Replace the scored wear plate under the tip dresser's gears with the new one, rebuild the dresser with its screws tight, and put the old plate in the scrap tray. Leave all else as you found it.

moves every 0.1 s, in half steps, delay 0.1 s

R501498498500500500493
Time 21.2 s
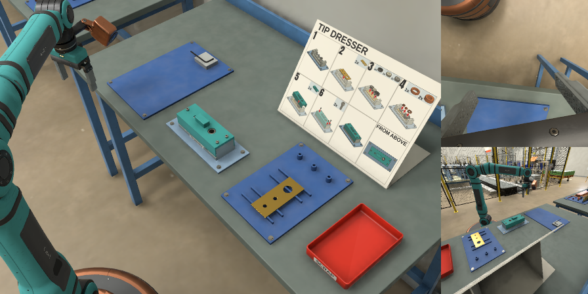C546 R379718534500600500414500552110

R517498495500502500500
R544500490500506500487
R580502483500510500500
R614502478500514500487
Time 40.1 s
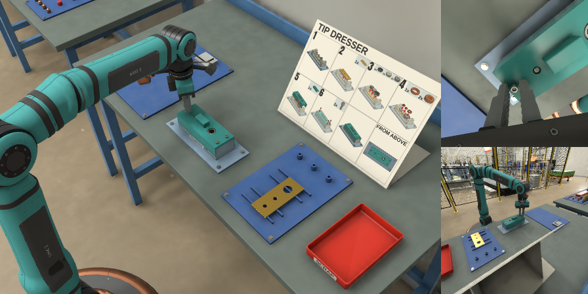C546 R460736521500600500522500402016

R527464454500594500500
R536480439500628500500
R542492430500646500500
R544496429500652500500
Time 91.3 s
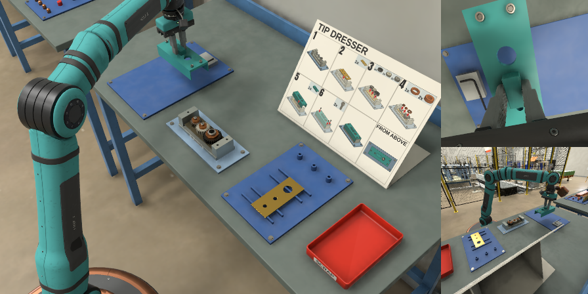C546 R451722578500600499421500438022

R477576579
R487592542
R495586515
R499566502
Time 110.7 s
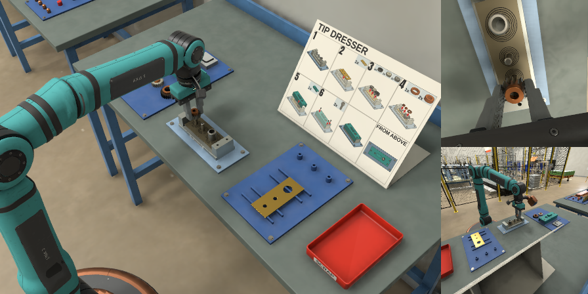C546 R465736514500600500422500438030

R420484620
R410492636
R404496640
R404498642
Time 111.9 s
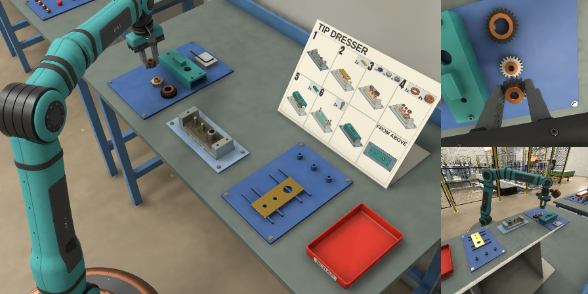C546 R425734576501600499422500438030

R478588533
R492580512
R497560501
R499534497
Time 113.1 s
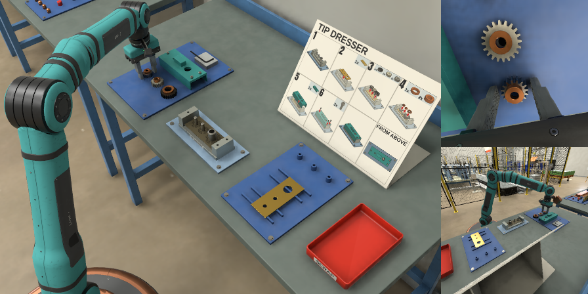C546 R420751584500600500422500438045

R501494498
R501476498
R501452496
R502422494
R507406487500500500503
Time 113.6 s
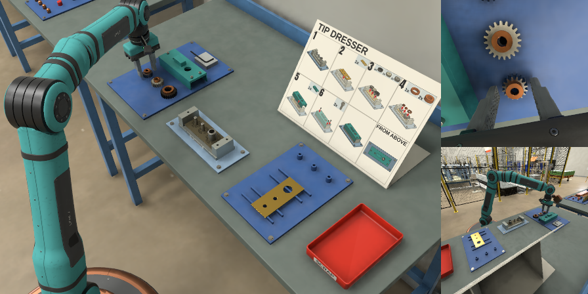C546 R420747584500600500422500438045

R528416457
R553436421500500500504
R576462385
R589480366500500500504
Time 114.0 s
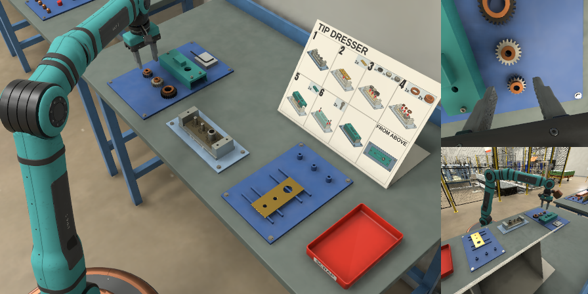C546 R425736577500600500422500438052

R593490357
R595496355500500500503
R596498353
R596498352500500500504
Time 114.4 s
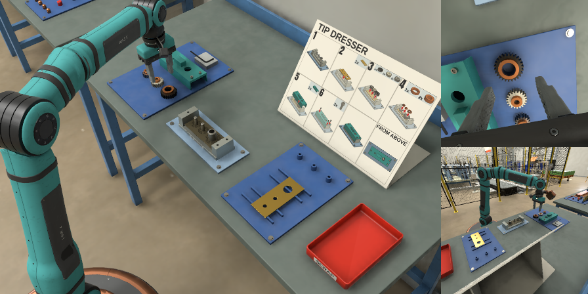C546 R439734555500600500422500438059

R596498352
R596498352498500499503
R596498353
R596498353499500497504
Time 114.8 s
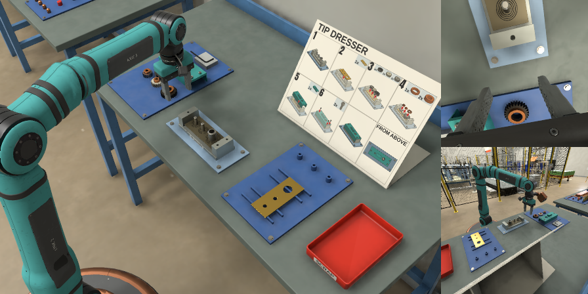C546 R454734532499600500422500438066

R593500355
R589508362
R569534393
R545562431
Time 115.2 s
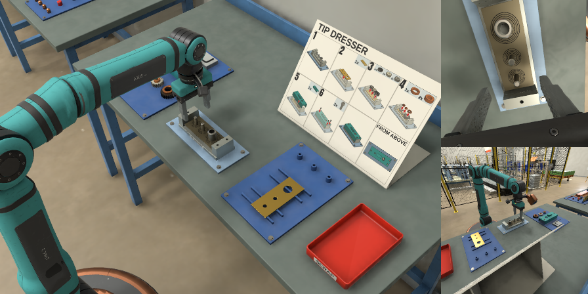C546 R469735510500600501422500438070

R523572466
R509566486
R502542494
R499520496500502500473
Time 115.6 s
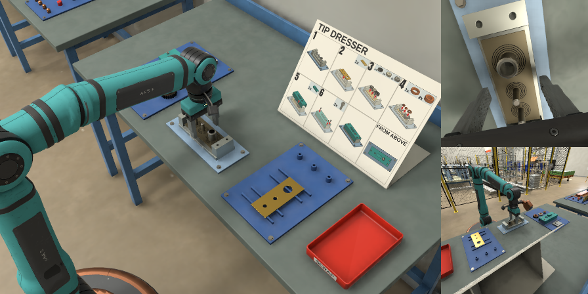C546 R473745504500600500422500438070

R499506497
hold
R498500499500500500500
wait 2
R498484499
R498468499
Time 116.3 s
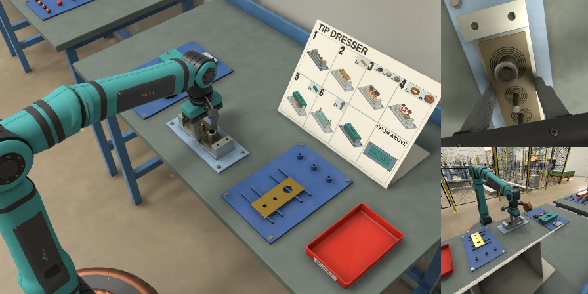C546 R473747504500600500421500438056

R498454499
R498446499
R493440502
R483438511
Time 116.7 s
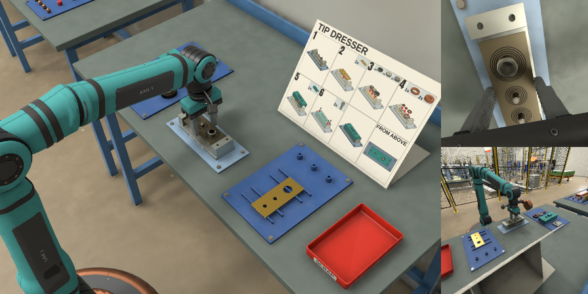C546 R473742504500600500421500438056

R449452542
R413470573
R385488598
R371494609
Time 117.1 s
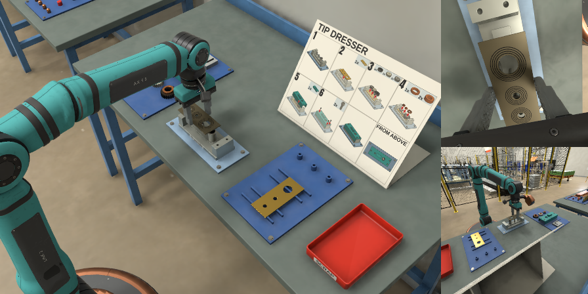C546 R467734509500600500421500438056

R365496614
R362496615
R362498615
R362498615
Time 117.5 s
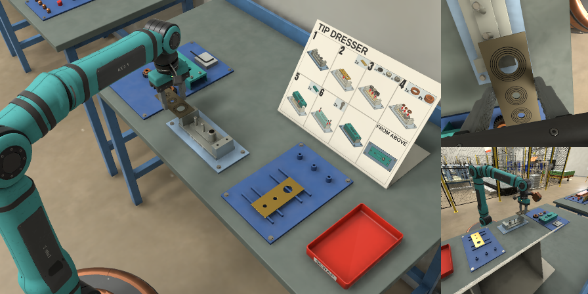C546 R447734527501600499421500438056

R362498615
R363500613
R374518604
R392538589
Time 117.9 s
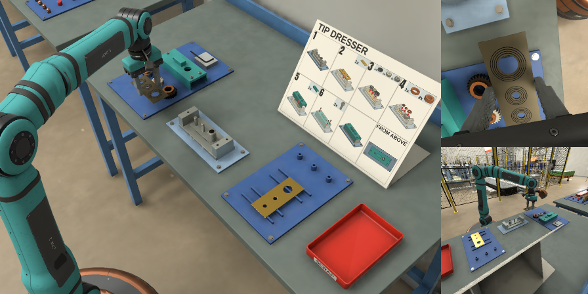C546 R426734545501600499421500438056

R426568561
R458586534
R483582513
R495564502
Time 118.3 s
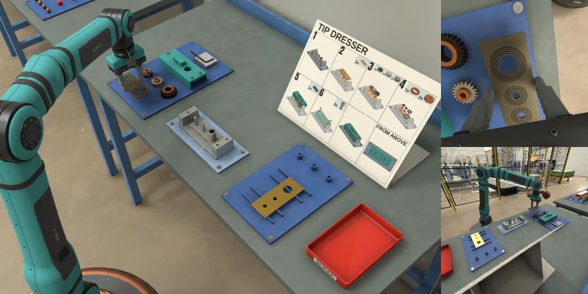C546 R412743557500600499421500438056

R499536497
hold
R501504498
hold
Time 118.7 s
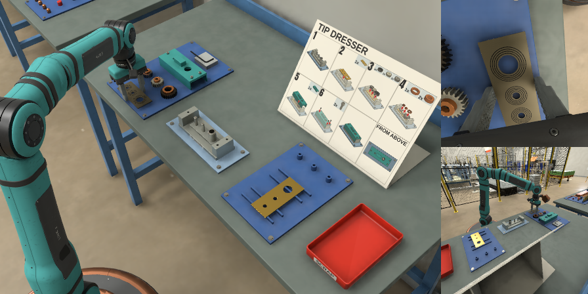C546 R412751557500600500421500438056

hold
hold
R501498498500500500510
hold
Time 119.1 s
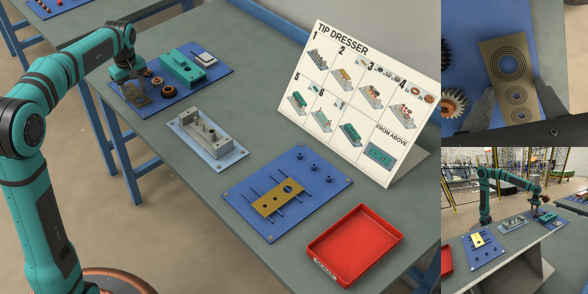C546 R412752557500600500421500438058

hold
hold
R501494498
R501476496
R501450496
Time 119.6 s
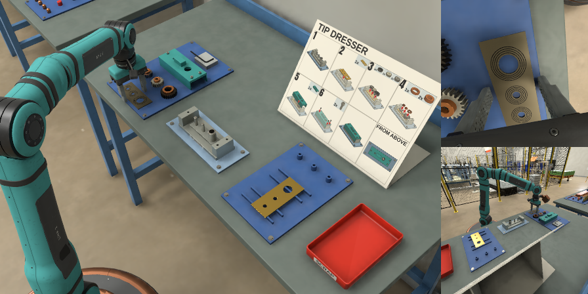C546 R412751557500600500421500438066

R502418494
R508396488500504500500
R535404461500514500500
R565426429502526501500
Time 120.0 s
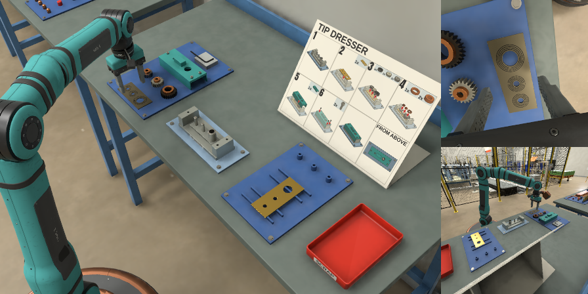C546 R412740556500600500421500439066

R594456400502538501500
R611478384502544501503
R618490376500548500500
R621496373500548500500
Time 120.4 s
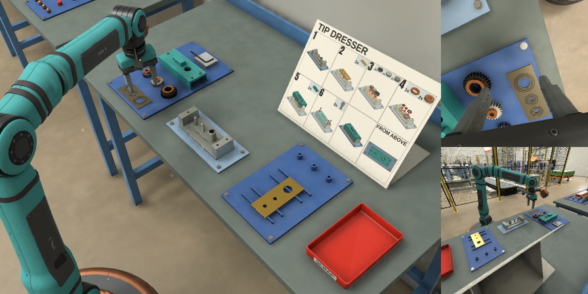C546 R426732542499600501410500456069

R623498373500550500500
R623498372501550498500
R621498371501550498500
R621498371499548497500
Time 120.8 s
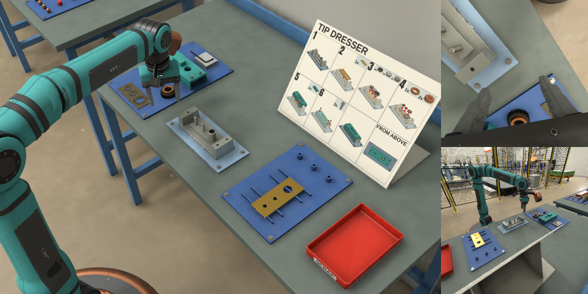C546 R445732522499600502402499481069

R621498371499548497500
R623498373499548497503
R623498373501550498500
R623500373501550498500
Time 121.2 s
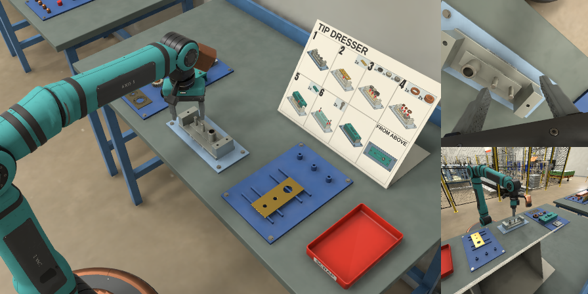C546 R465732503499600502400499508072

R621500371499550497500
R621500371499548497500
R621498371499548497500
R621498371499548497500
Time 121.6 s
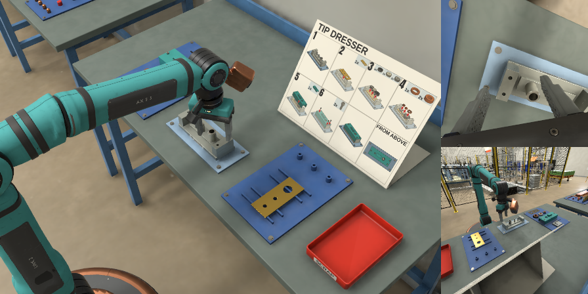C546 R484732483500600503406499534072

R621498371499550497500
R621500373499550497503
R623500373499550497500
R620502375499548497500
